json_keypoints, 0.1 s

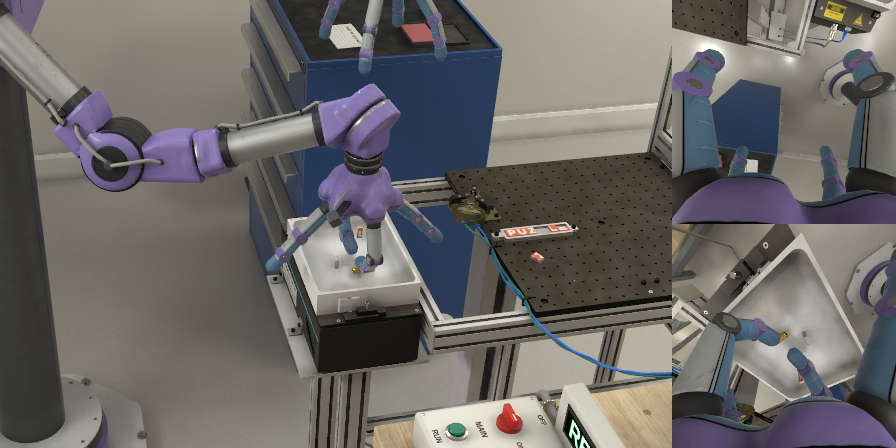R 673 -399 41, 0 0 -100, -30 96 0, 22, tips 0 -21 163, 146 0 157, 0 20 163, -146 0 157. L 737 -31 270, 0 0 -100, -37 -93 0, 195, tips 0 110 179, 110 0 179, 0 -110 179, -110 0 179. Camera 494 -1884 1105, 8 83 -55, 100 -6 5
{"right": {"points": [673.3, -399.5, 160.9, 679.1, -419.3, 40.9, 666.8, -379.5, 41.0], "thumb": [0.0, -20.9, 162.8], "index": [146.0, 0.0, 157.3], "middle": [0.2, 20.4, 162.7], "ring": [-146.2, 0.0, 157.2]}, "left": {"points": [737.6, -30.8, 389.6, 697.5, -131.0, 269.9, 777.2, 69.1, 269.3], "thumb": [0.0, 109.8, 178.8], "index": [109.9, 0.0, 178.8], "middle": [0.0, -109.9, 178.8], "ring": [-109.9, 0.0, 178.8]}}

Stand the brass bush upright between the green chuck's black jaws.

{"right": {"points": [673.8, -399.9, 159.7, 679.6, -419.7, 39.7, 667.2, -379.7, 39.8], "thumb": [0.0, -20.9, 163.3], "index": [146.4, 0.0, 157.0], "middle": [0.2, 20.7, 162.9], "ring": [-146.4, 0.0, 157.0]}, "left": {"points": [737.7, -30.8, 389.6, 697.6, -131.1, 269.9, 777.1, 69.0, 269.3]}}
